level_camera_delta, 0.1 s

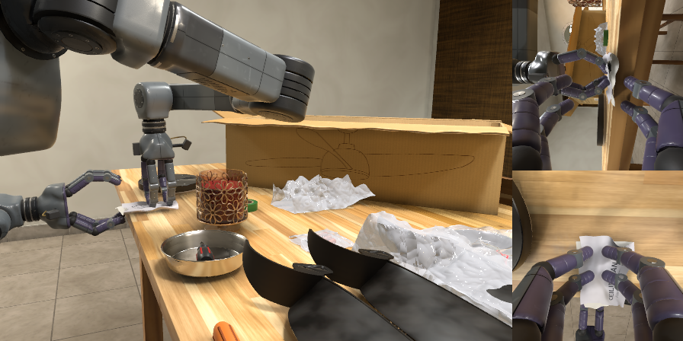R -254 278 1078, 3 100 2, 43 1 -91, 12, tips 22 -15 176, 22 16 175, -22 16 176, -22 -15 176. L -357 269 1045, 94 -5 33, 4 100 2, 80, tips 22 50 176, 22 -49 176, -22 -49 176, -22 49 176. Camera 296, 0 18 98, 100 0 0

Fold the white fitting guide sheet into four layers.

R480503499500504500501t500499500i500499501m500501500r500499501 L499500500500500497501t500500500i500500500m500500500r500500500
